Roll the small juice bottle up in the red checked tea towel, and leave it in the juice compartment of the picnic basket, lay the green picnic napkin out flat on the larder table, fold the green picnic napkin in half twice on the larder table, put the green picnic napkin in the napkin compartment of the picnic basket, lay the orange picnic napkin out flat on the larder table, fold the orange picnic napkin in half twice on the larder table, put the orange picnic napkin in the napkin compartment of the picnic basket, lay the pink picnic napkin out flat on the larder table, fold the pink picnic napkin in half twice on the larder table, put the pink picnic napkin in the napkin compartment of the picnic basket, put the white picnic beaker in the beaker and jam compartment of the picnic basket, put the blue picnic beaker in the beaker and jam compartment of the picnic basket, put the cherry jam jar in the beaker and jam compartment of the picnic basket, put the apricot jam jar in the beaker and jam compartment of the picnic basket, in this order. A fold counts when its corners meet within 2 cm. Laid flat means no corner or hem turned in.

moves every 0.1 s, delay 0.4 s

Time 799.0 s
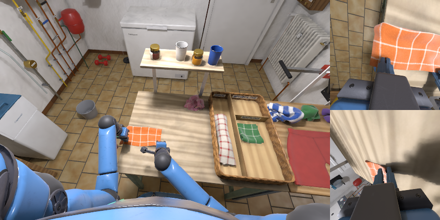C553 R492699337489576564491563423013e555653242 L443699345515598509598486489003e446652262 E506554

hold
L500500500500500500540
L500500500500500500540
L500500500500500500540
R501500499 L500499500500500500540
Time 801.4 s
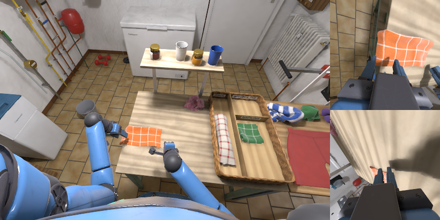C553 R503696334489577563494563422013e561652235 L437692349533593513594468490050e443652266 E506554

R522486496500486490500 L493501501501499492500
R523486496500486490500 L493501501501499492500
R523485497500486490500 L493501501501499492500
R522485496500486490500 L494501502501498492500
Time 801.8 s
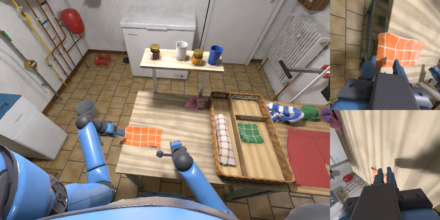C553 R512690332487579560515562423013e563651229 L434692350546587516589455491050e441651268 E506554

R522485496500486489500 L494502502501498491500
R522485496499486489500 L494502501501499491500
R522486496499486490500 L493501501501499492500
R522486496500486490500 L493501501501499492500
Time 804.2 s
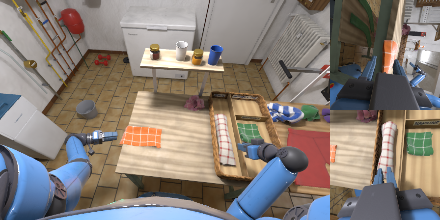C553 R590659318487585551599505515013e550652238 L426703354591532528534406496050e418641287 E506554

L504500501
L508501501
L511501502
L513501503
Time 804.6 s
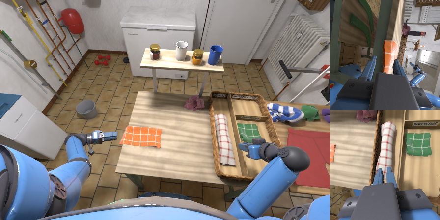C553 R591659318488585551599505516013e551652239 L426703354591532528534406496050e418641288 E506554

L516502502
L516502501
L514500502
L511499501
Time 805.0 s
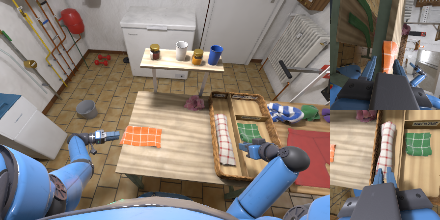C553 R591659318488585551599505515013e551652239 L429704355591532528534406496050e420642287 E506554

L509498500
L507497500
L504494500
L501491500
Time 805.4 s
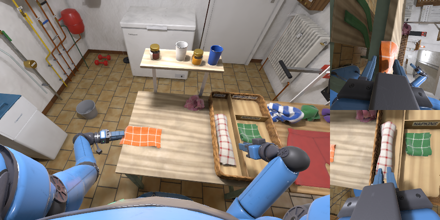C553 R590659318488585551599505515013e551652239 L436704356591532528534406496050e425645284 E506554

L500491500500500499500
L500493500
L499494500
L499495500
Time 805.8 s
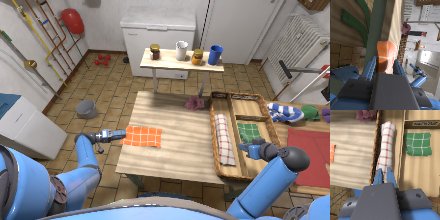C553 R591659318488585551599505515013e551652239 L439702355591532527534406496050e427646282 E506554

L500497500
hold
hold
L500500500500500500495
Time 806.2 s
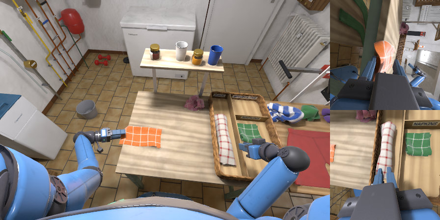C553 R591659318488585551599505515013e551652239 L438699356591531528534406496050e428647281 E506554

hold
hold
L500500500500500500495
hold
L500500500500500500495
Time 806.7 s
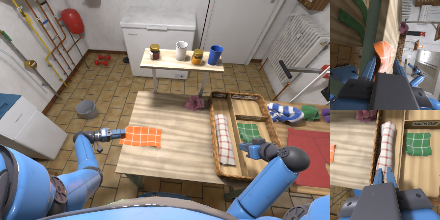C553 R591659318488585551599505515013e551652239 L438699356591531528533406496044e428647281 E506554

hold
L500500500500500500495
hold
L500499500500500500495
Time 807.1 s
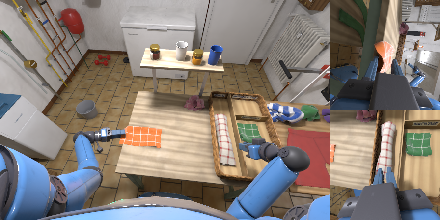C553 R591659318488585551599505515013e551652239 L438699356591531528533406496035e428647281 E506554

hold
L500500499500500500495
hold
L500500500500500500495
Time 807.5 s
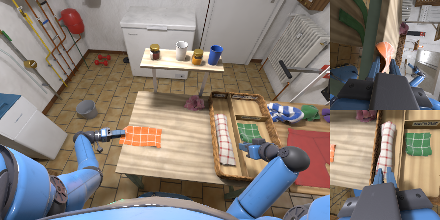C553 R591659318488585551599505515013e551652239 L438699356591531528533406496024e428647281 E506554

hold
L500499500500500500495
hold
L500500500500500500496
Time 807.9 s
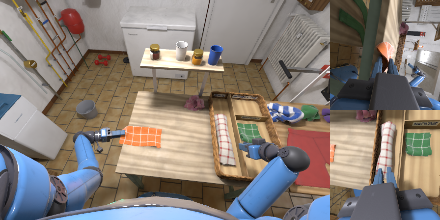C553 R591659318488585551599505515013e551652239 L438699356591531528533406496015e428647281 E506554

hold
L499501500500500500497
L498501500500500500497
L498502500500500500505
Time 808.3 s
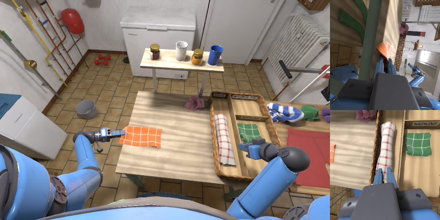C553 R591659318488585551599505515013e551652239 L438699356591531528533406496012e428647281 E506554

L498503500
L498502501
L499501501
hold
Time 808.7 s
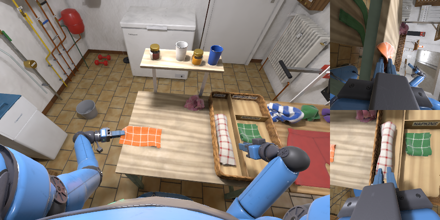C553 R591659318488585551599505515013e551652239 L438700356591531527533406496012e427646282 E506554

L500500500
hold
hold
L500500500500500500514
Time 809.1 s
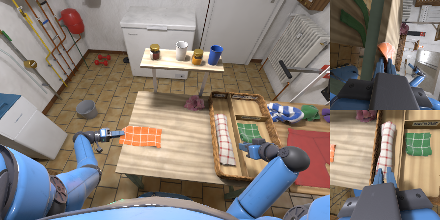C553 R591659318488585551599505515013e551652239 L437700356591531527533406496012e427646282 E506554

hold
hold
hold
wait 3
L500499500
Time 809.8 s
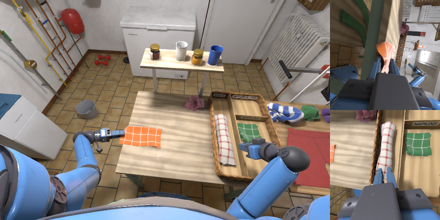C553 R591659318488585551599505515013e551652239 L437701356591531527533406496026e427646283 E506554

L499498499
L498497499
L498497499
L497497500
L497497500500499501500
L497497500
L498498500500500500500
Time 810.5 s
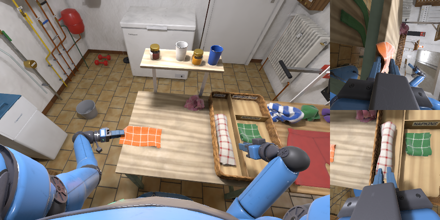C553 R591659318488585551599505515013e551652239 L437700356591531528533406496026e427646282 E506554

L498498501
L498499500
L499499500
hold
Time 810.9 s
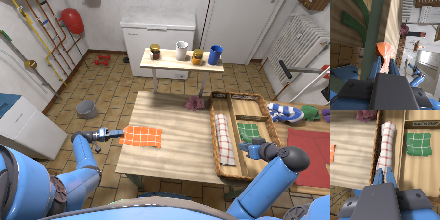C553 R591659318488585551599505515013e551652239 L436699356590532528534406497026e427646281 E506554

hold
hold
hold
hold
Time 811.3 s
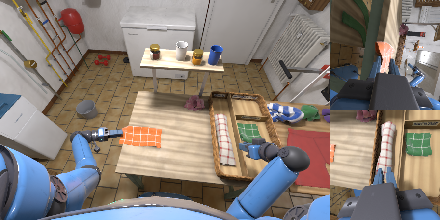C553 R591659318488585551599505515013e551652239 L435698356591532528534406496026e426646282 E506554

L501500500
L502501500
L504501499
L504500499
L504500500
L504501500
L503501500
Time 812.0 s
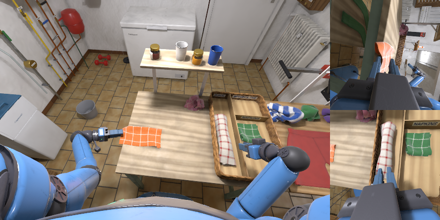C553 R591659318488585551599505515013e551652239 L435698356591532528534406496026e426646282 E506554

L502500500
hold
L501500500
hold
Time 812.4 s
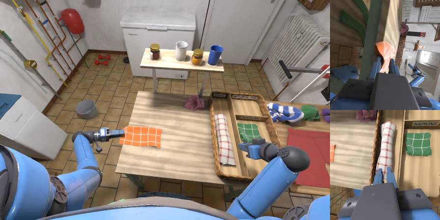C553 R591659318488585551599505515013e551652239 L437699356591532528534406496026e428646281 E506554

hold
hold
L500500500500500500495
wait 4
L500500500500500500495
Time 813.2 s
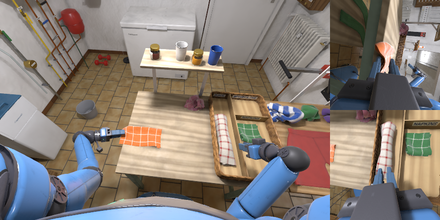C553 R591659318488585551599505515013e551652239 L438699356591532528534406496026e428647281 E506554

hold
L500500500500500500495
hold
L500499500500500500497
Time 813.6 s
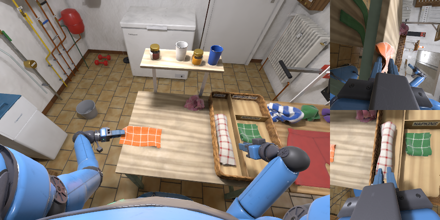C553 R591659318488585551599505515013e551652239 L438699356591532528534406496016e428647281 E506554

hold
L500500499500500500497
hold
hold
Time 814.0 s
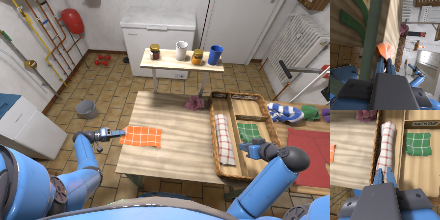C553 R591659318488585551599505515013e551652239 L438699356591532528534406497006e428647281 E506554

hold
L500501500
L500501500500500500505
L500501500
L499502500
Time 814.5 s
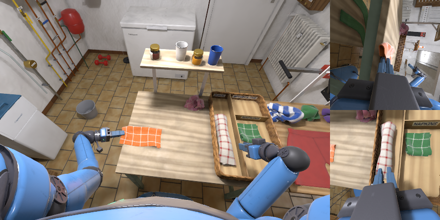C553 R591659318488585551599505515013e551652239 L438699356591532528534406496002e428647281 E506554

L499502500
L499502500
hold
hold
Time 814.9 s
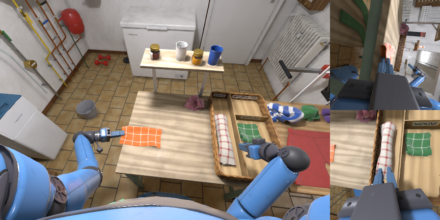C553 R591659318488585551599505515013e551652239 L438700356591532528534406496002e428646281 E506554

L499500500
hold
L500500500
hold
hold
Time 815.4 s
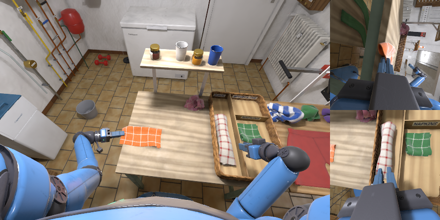C553 R591659318488585551599505515013e551652239 L437700356591532528534406496002e427646282 E506554

L500499500
L500498500
L501496500501500502500
L502494500501500504500
L503490499500500506500
L504487498501500507500
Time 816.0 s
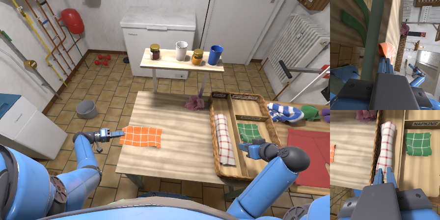C553 R591659318488585551599505515013e551652239 L437700356591532528534406496002e427646282 E506554

L505486499501500508500
L506486500501500509500
L506487500501501510500
L507488499501501509500
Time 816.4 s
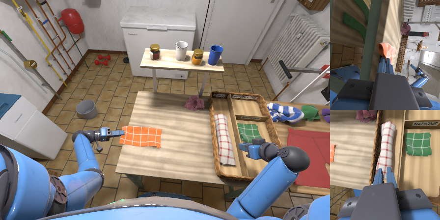C553 R591659318488585551599505515013e551652239 L438698356589537528540408496002e430648278 E506554

L509489499501500510500
L510489499501500512500
L510489500502500512500
L509490500502500512500
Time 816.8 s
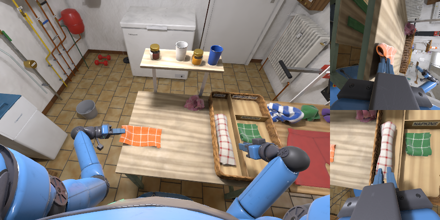C553 R590659318488585551599505515013e551652239 L440692356582549529552415494002e435650273 E506554

L509491499501500511500
L509490499501500511500
L510490498501500512500
L511491499502500513500
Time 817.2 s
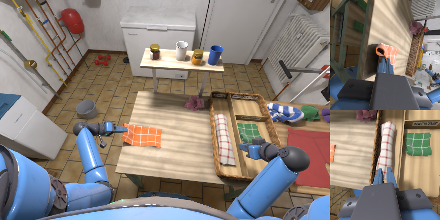C553 R590659318488585551599505515013e551652239 L445686355571563530568427492002e441652266 E506554

L512493499502500513500
L513495499501500513500
L513496498501500513500
L512497498501500513500
